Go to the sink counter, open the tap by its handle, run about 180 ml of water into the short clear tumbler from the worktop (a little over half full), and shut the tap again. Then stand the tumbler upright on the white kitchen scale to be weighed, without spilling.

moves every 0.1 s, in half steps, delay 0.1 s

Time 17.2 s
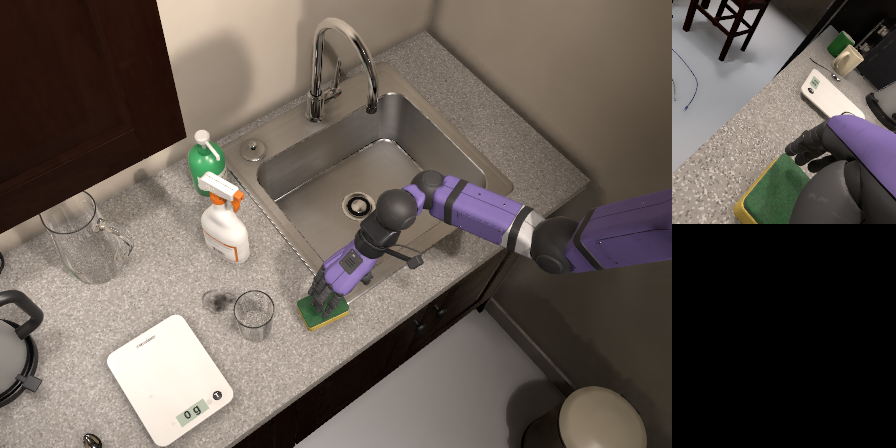C559 R522799382500600500422501437093t515490622i521603619m504605623r487605619l472601598e608734379

hold
R500498500500504500500
R499492498500510500500
R495486494500520500500
R493482496500530500500
R491478495500536500500
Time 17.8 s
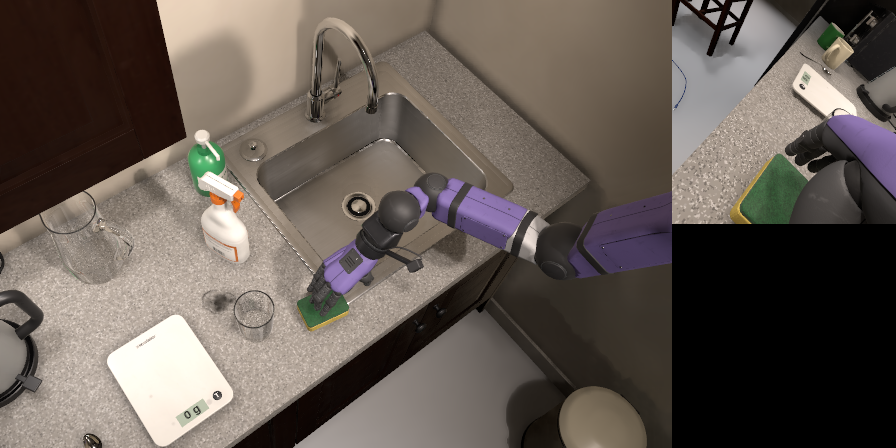C559 R521798381500600500418501443093t515490622i521603619m504605623r487605619l472601598e610736377

R491474495500538500500
R490472493500538500500
R491474495500538500500
R491474495502538501500
R489472495502538501500
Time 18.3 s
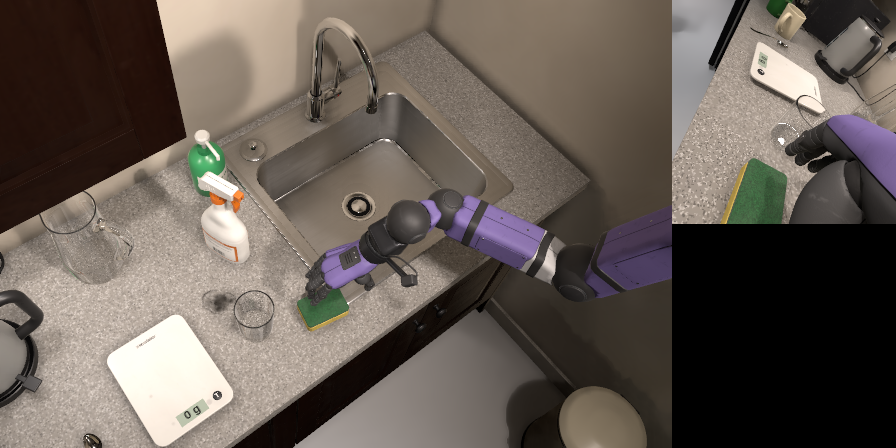C559 R519791380501600500404501473093t515490622i521603619m504605623r487605619l472601598e618740369

R490472493500538500500
R489470495500540500500
R490462493502536501500
R487450488502530501500
R479432486502522501500
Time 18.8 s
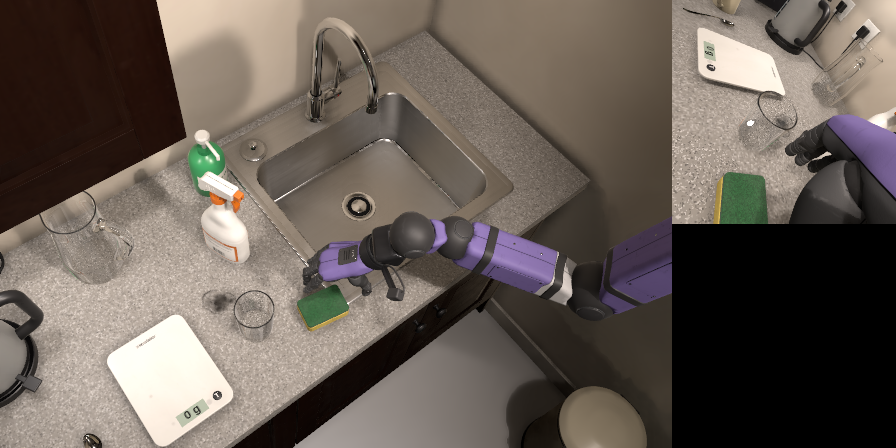C559 R516782378501600500400501509093t515490622i521603619m504605623r487605619l472601598e623742362

R472416483500514500500
R471420485
R480440490
R490468493
R495486496
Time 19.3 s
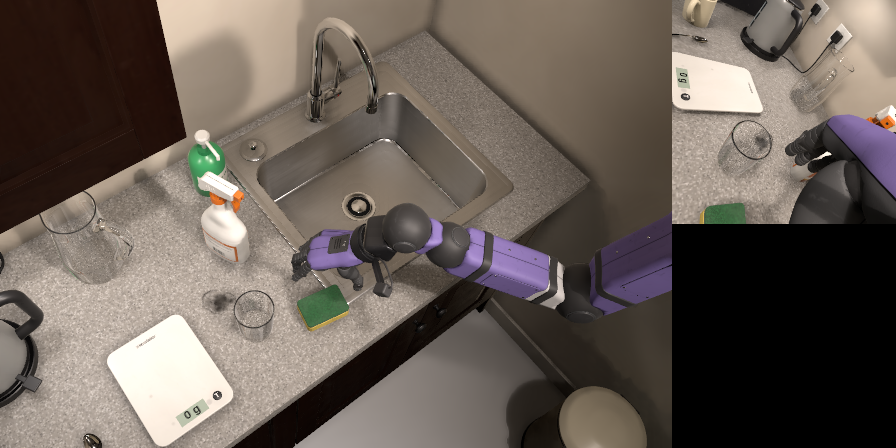C559 R510765374501600499402501518093t515490622i521603619m504605623r487605619l472602598e616741360

hold
hold
R499500502
B500496503
B500487512
B499473525
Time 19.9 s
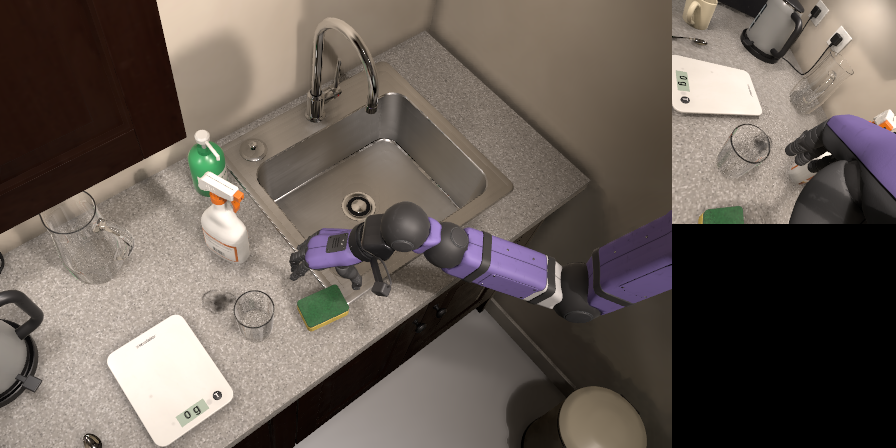C559 R509764374501600500401501517093t515490622i521603619m504605623r487605619l472602598e614740360

B498460537
B497448547
B495440554
B491435559
B488435560
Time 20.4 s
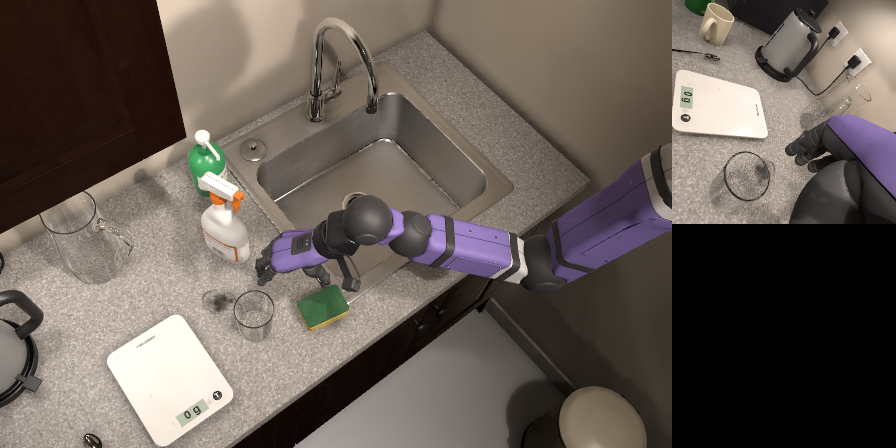C559 R493764373501600500400501502093t515490622i521603619m504605623r487605619l472602598e601740372

B487438558
B486443553
B485452546
B487463537
B491476525
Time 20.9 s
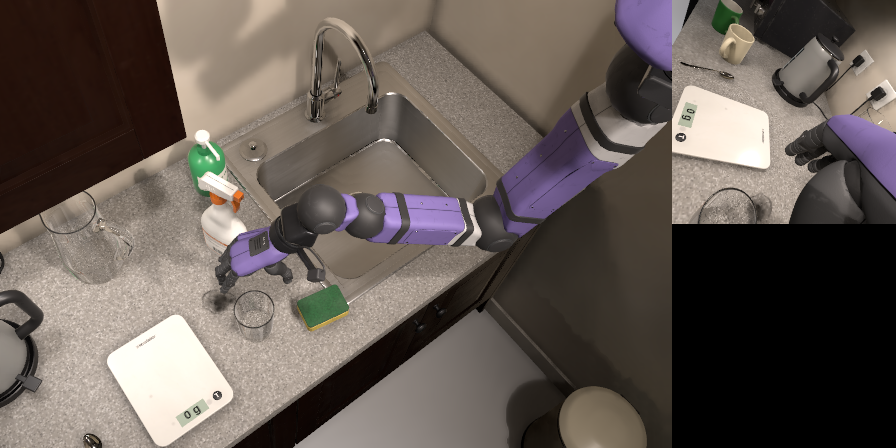C559 R478764372501600500401501483093t515490622i521603619m504605623r487605619l472602598e583740392

B495488512
hold
hold
hold
hold
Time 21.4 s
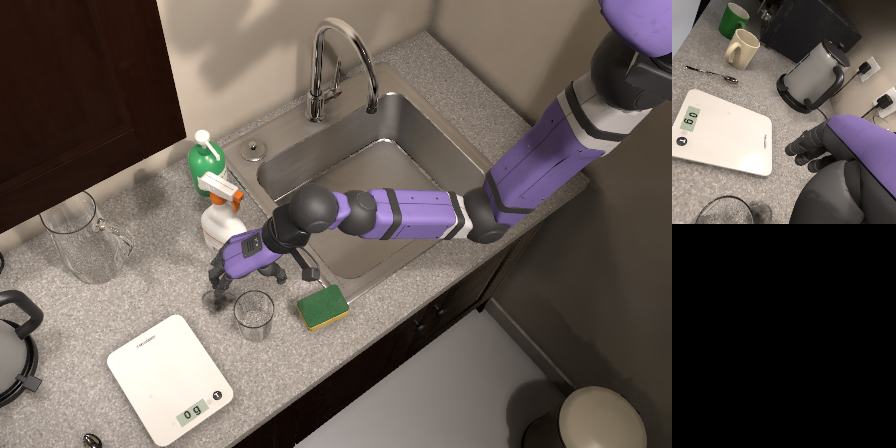C559 R476764371501600500402501480093t515490622i521603619m504605623r487605619l472602598e579740396

hold
R500502500
R500514500e500514500
R500532500e500532500
R502548501e500544500
R500554500e502546501
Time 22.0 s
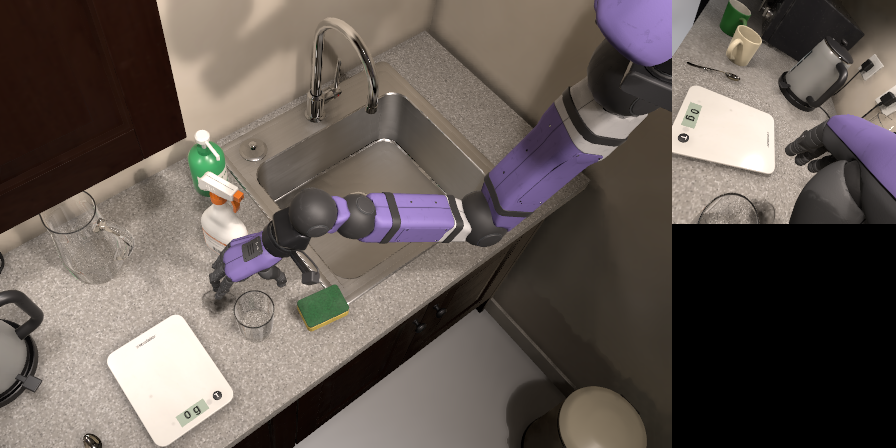C559 R476769371501600500402501480093t515490622i521603619m504605623r487605619l472602598e579743396

R500554500e502546501
R500548500e502546501
R500544500e500544500
R500534500e498542499
R500520500e496534499
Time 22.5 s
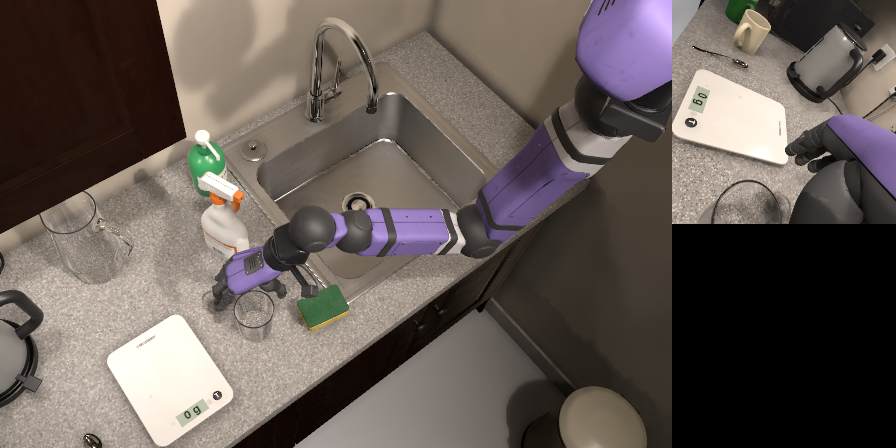C559 R476781371501600500402501480093t515490622i521603619m504605623r487605619l472602598e579755396

hold
hold
hold
hold
R500520500
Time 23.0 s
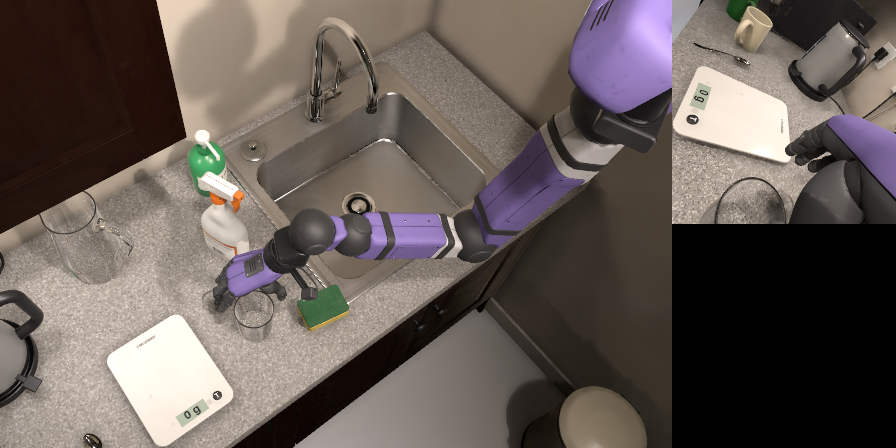C559 R476783371501600500402501480093t515490622i521603619m504605623r487605619l472602598e579759396

R499540502
R501560502
R501566504
R501560502
R499546502
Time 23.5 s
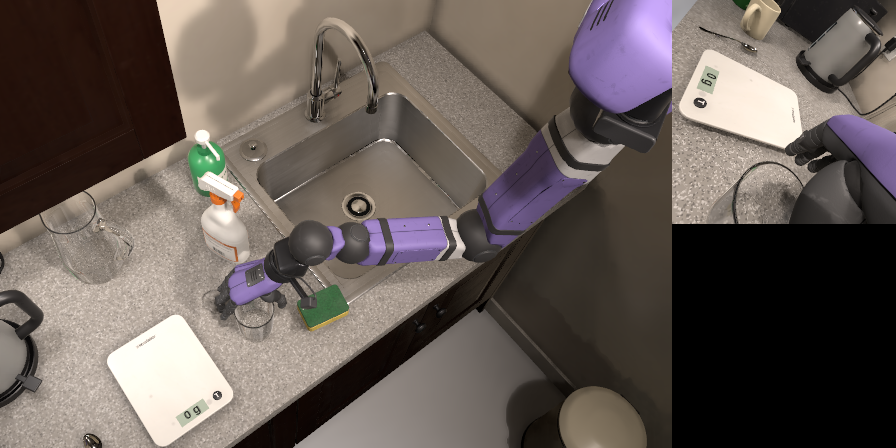C559 R476795371501600500402501480093t515490622i521603619m504605623r487605619l472602598e581760397

R500524500
R500508500
hold
Rt500504500i500496501m500496500r500496500l500497502
Rt500512500i500489503m500488500r500488500l500492504
Rm500488500l500491504
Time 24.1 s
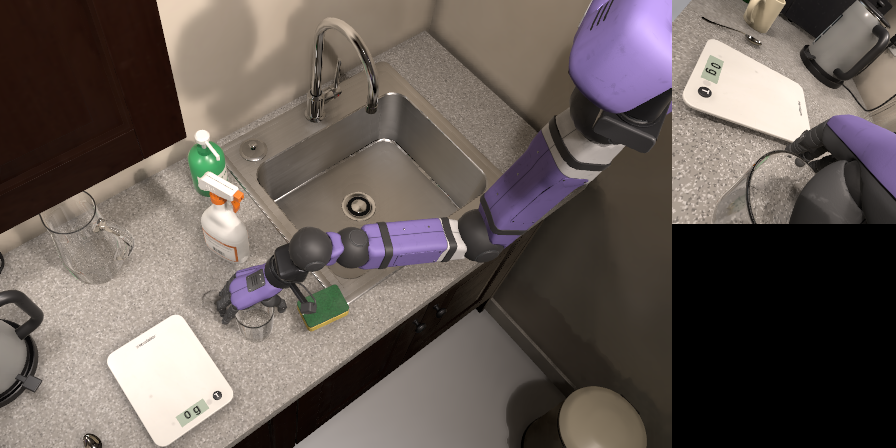C559 R476799371501600500402501480093t515492622i521601620m504603623r488603620l472600599e583760397

Rt500511500m500488500r500489500l501492504
Rt500507500i500492501m500488500r500489500l501494502
Rt500508501i500488502m500499500r500492500l500494502
Rt501526499i499480502m500498500
Rt503543493i499474500m500494499
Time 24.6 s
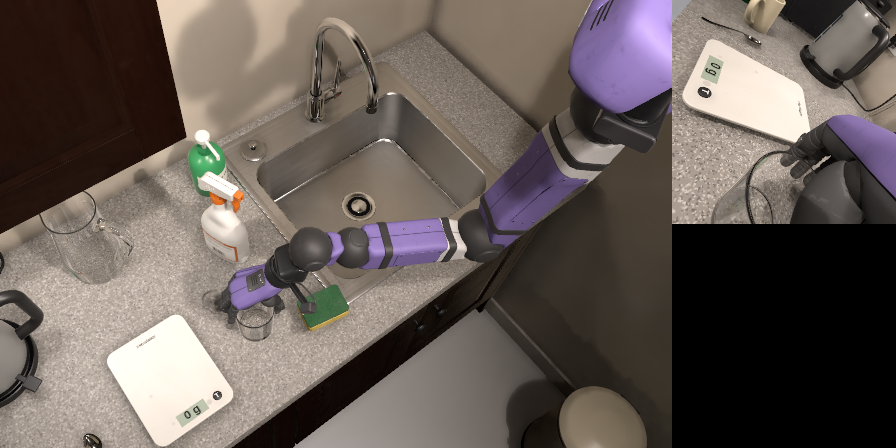C559 R476799371501600500402501480074t515500622i521591622m504588623r488586620l472589604e583760397

Rt504549490i499472499m500491499
Rt505549489i499472498m500492499r500498500l501498501
R499502502
Ri499475499
Rt504546489i499474499m500491499
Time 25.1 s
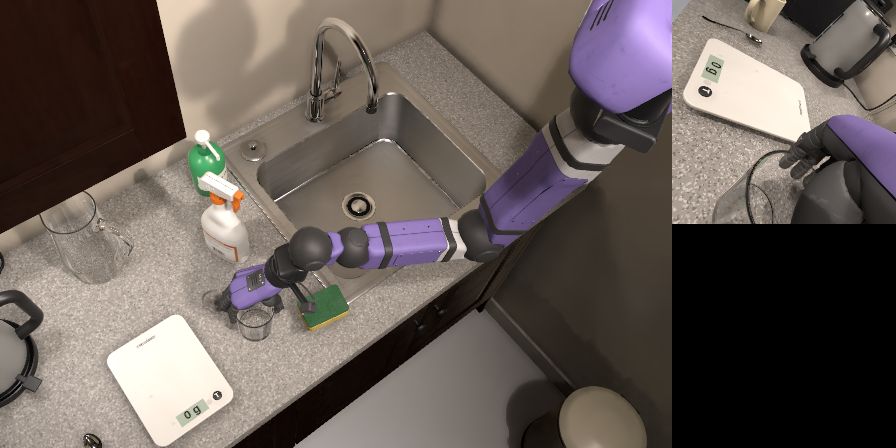C559 R476799372502600500402502480070t515503623i522588622m504587623r488584620l473585605e582760397

R498498499t504545490i499474499
R501482502t504543490i499474499m501491499
R504462507t503541491i499475499m501492499
R514438523499504502500t503538493i499476500m500492500
R524424538499508502500t503536493i498478500m500493500
R541442558500512500500t503535494
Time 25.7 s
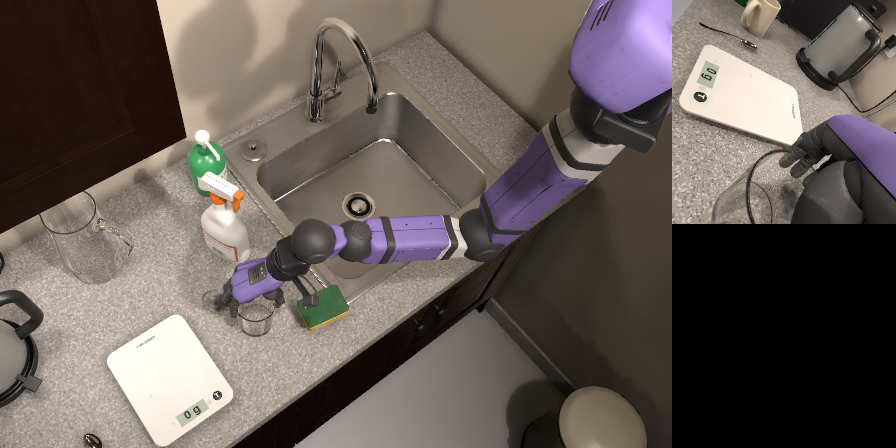C559 R477792374501600500402501481070t515503623i522589622m504588623r488583620l473585606e583760398

R555470576500516500500
R565492590501520498500
R568498595500522500500
R566500596500522500500
R567500599501524498500t503539492i499475499m500492499
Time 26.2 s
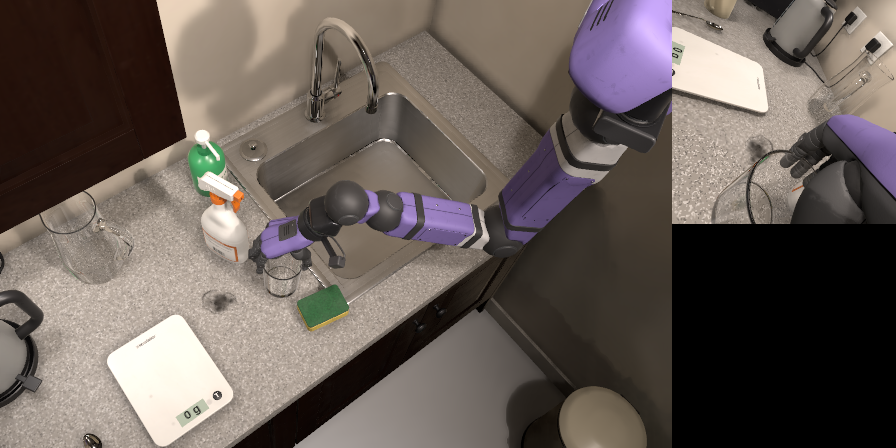C559 R491784393500600500400500495071t515503623i521590622m504588623r488583620l473585606e596763402

R566502601501526498500t503540492
R568504601502528501500
R570508602502530501500i500476500
R568510601500530500500t503539492i500477500
R562518600501532498500
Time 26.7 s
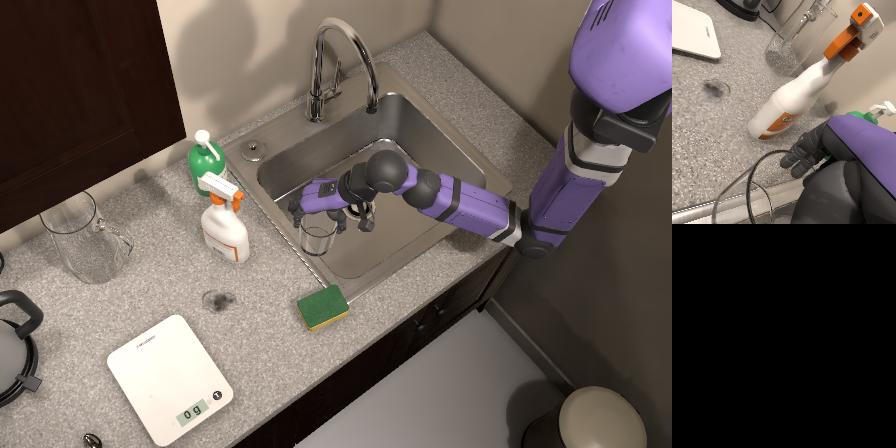C559 R509786417500600500402500519070t515503623i521589622m504588623r488583620l473585606e613764401

R556530600501532498500t503538493
R549540602502532501500
R547550603502532501500
R543560602502532501500
R536566598501530498500
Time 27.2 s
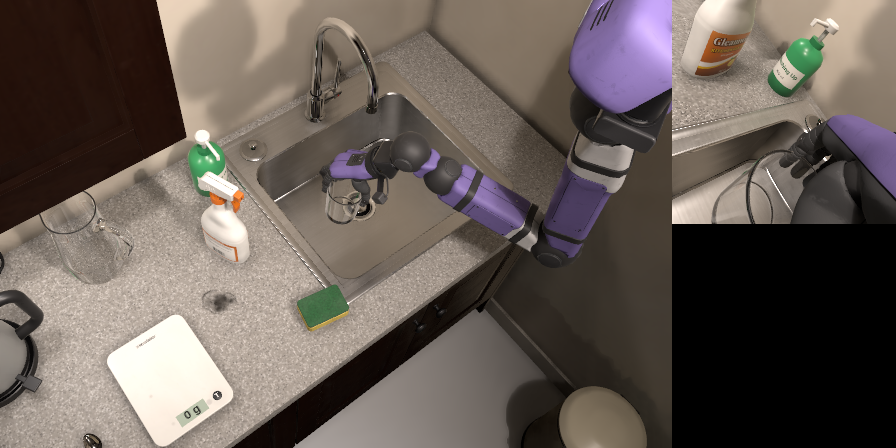C559 R522794442500600499411501546070t515503623i522589622m504588623r488583620l473585606e620763396

R529572592501528498500
R524574590502526501500
R522576588502524501500
R522576581502522501500
R517574563502516501500
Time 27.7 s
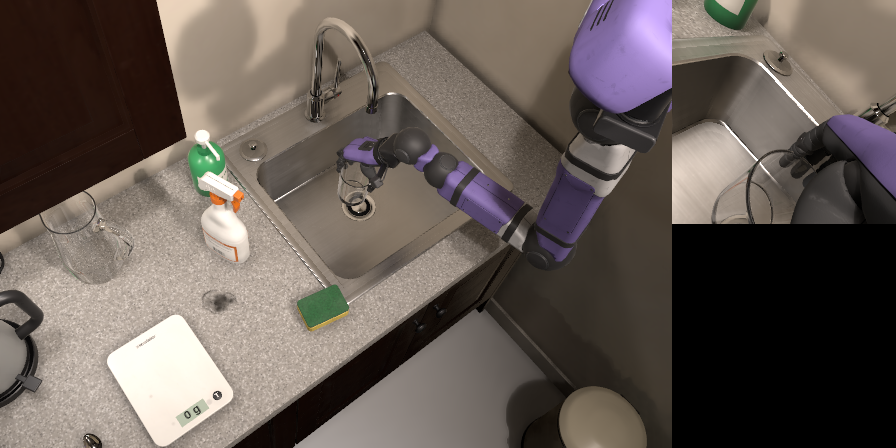C559 R530812465501600499424501566070t515503623i522589622m504588623r488583620l473585606e616763395

R512574545502510499500
R505576526502506499500
R502574515502504501500
R502566507
R503554505
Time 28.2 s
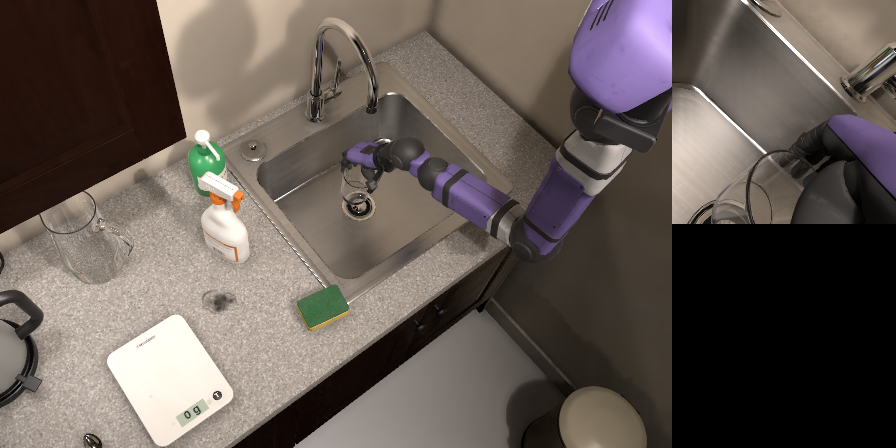C559 R533832475501600500431501572070t515503623i522589622m504588623r488583620l473585606e611764399

R499538504
R502524501
R500510500
R500502500
hold
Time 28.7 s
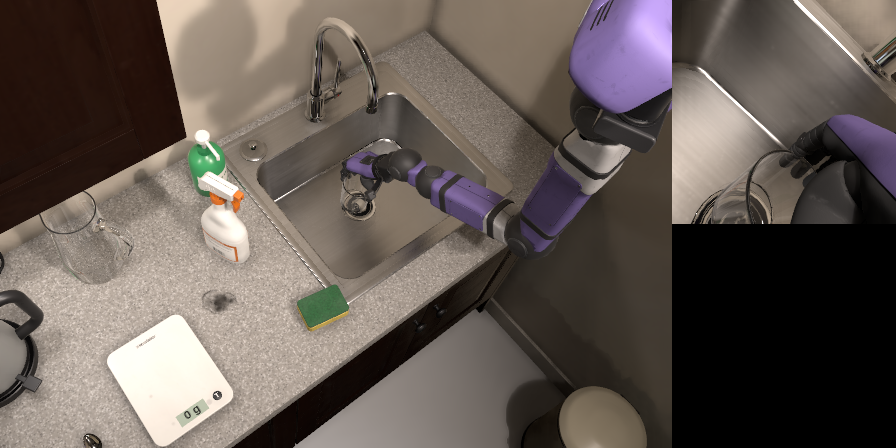C559 R533841476500600500431500572070t515503623i522589622m504588623r488583620l473585606e609764401

hold
Rt501520498i499488500m501496500
Rt500499500i499500500m500499500
R500498500t500498500i500502500m500502500r500502500l500501500
R500492500t500497500i500503500m500503500r500503500l500503499
R501476498t500498500i500503500m500504500r500505500l500504499
R500458500t500501500i500499500m500501500r500501500l500502500
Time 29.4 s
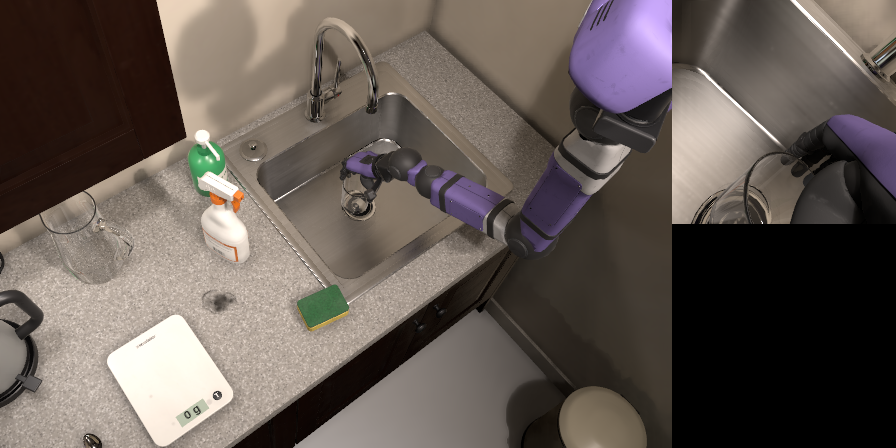C559 R533840476501600500431500572077t515499623i522593622m504590623r488586620l473586605e609764401

R505430506499502504500t500495499i500507498m500508500r500510500l500508497
R511410514498506508500t500494499i500508498m500510500r500512500l499510496
R525410530495512517500t500495499i500506498m500507500r500511500l500508497
R535422544493516525500t500503500i499497501m500498500r500502500l500502499
R542434556493518531500m500496500
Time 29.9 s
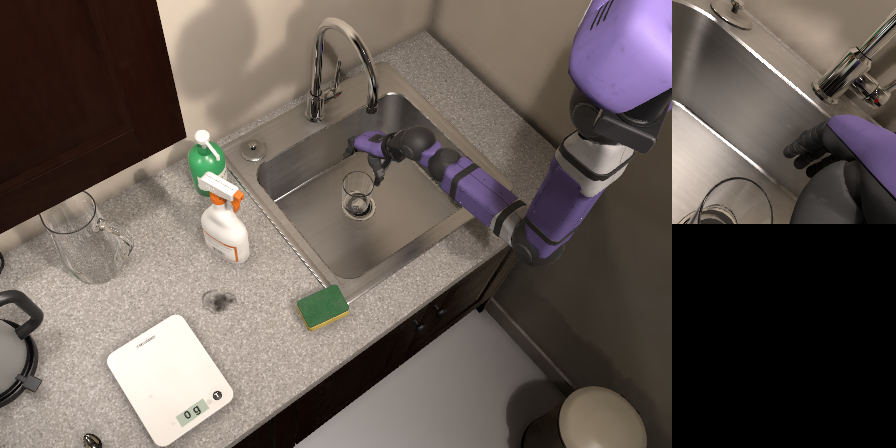C559 R536821480492600498436496576091t515494622i522600620m504600623r488599620l472597601e612764397

R541440558492520533500t500503500i500501500m500496500l500497501
R537442559494518536500t500504500i500497501m500495500r500497500l500499501
R531442559496516536500t500508500i500492502m500495500r500493499l500496502
R520440560496514536500t500510500i500489502m500495500r500491499l500495502
R511436564496512536500t500511500i500488501m500492500r500494500l500492503
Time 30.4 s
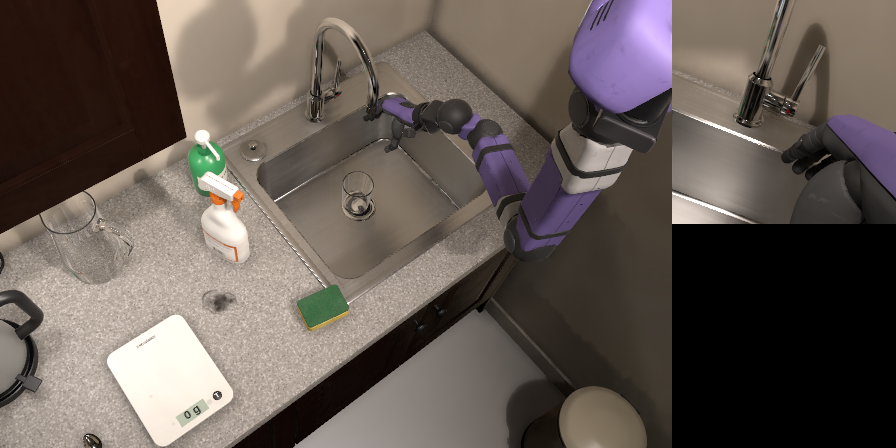C559 R544805494462592497452483586074t515503622i521592622m504592623r488592620l472593603e609764399

R496432570497508539500t500509500i500494500m500495500r500495500l500492503
R484432575497504539500t500507500i500495500m500492500r500494500l500492502
R473434579497504539500t500506500i500494500m500495500l500497501
R465438584498504535500t500505500i500493500m500495500r500495500l500497501
R453454582498502529500t500505500m500495500r500495500l500499500
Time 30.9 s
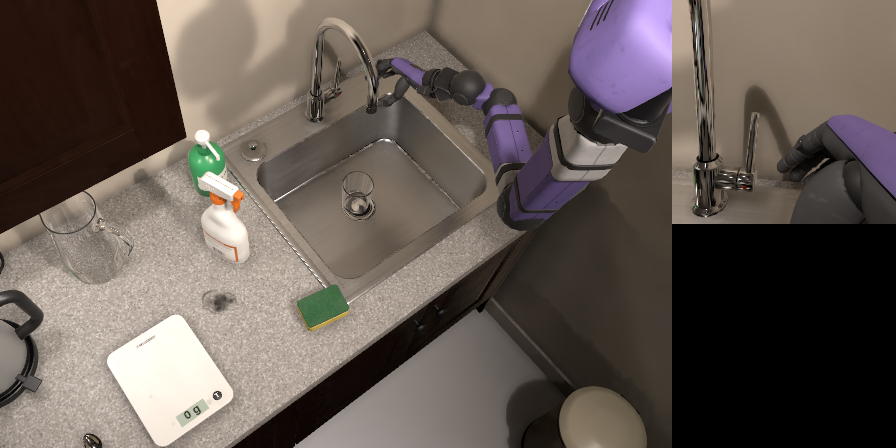C559 R540787513433575498465471589051t515515622i521580623m504582623r488583619l472583606e607763416

R446468578499500518500t500499500m500495500r500495500l500497501
R448482558499500510500t500499500m500496500r500496500l500496501
R461492534t500500499
R479500515t500503500
Rt501506499i500496500m500498500
